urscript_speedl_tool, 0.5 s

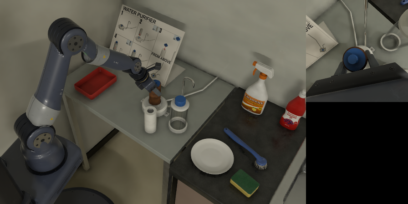R 17 986 1027, 46 85 25, 48 0 -88, 53. Camera 1109, 0 72 69, 100 -1 0

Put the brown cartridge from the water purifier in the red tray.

speedl(in_tool([0.019, -0.074, -0.127, 0.08, -0.01, -0.14]), a=5)
rq_move(155)
